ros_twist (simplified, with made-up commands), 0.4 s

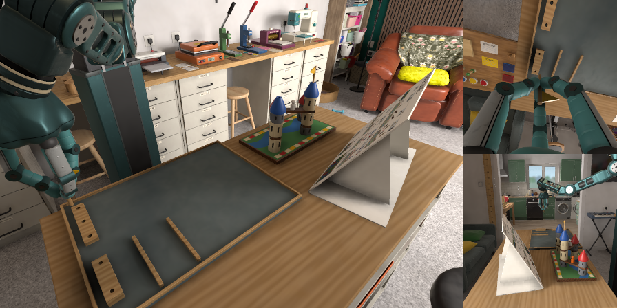R 452 -453 222, 0 0 -100, 55 84 0, 2, tips 0 -9 153, 7 4 152, -9 5 152. Base. Camera 829 -546 470, -47 68 -56, 83 56 -2

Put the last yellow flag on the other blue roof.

twist: {linear: {x: 0.090, y: 0.037, z: -0.018}, angular: {x: -0.11, y: -0.39, z: -0.23}}
gripper: {position: 0.000}
thumb: {thumb_x: 0.000, thumb_y: 0.000, thumb_z: 0.000}
index: {index_x: 0.000, index_y: 0.000, index_z: 0.000}
middle: {middle_x: 0.000, middle_y: 0.000, middle_z: 0.000}
cmd_vel: {linear: {x: 0.000, y: 0.000}, angular: {z: 0.000}}
